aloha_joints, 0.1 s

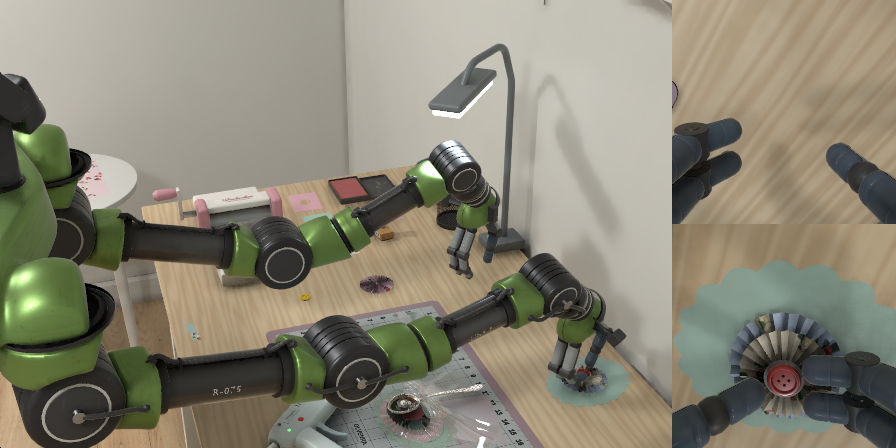R joints -9 71 30 13 -53 160, 883 -66 16, 16 4 -99, -89 -42 -16, 20, tips 0 -19 129, 12 18 130, -12 18 131. L joints 1 66 49 -17 -78 -155, 832 262 57, 0 0 -100, 88 47 0, 53, tips 0 36 146, 12 -35 146, -12 -34 146. Torso joints 310. Camera 156 -1222 993, 23 86 -46, 96 -28 -3
[0.011, 1.150, 0.855, -0.303, -1.367, -2.704, 0.42, 0.000, 0.036, 0.146, 0.012, -0.035, 0.146, -0.012, -0.034, 0.146, -0.165, 1.235, 0.517, 0.228, -0.917, 2.797, 0.16, 0.000, -0.019, 0.129, 0.012, 0.018, 0.130, -0.012, 0.018, 0.131, 0.310]

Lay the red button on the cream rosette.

[0.012, 1.150, 0.855, -0.303, -1.367, -2.704, 0.42, 0.000, 0.036, 0.145, 0.012, -0.035, 0.146, -0.012, -0.035, 0.146, -0.166, 1.223, 0.541, 0.224, -0.929, 2.802, 0.16, 0.000, -0.018, 0.130, 0.012, 0.019, 0.130, -0.012, 0.018, 0.131, 0.310]
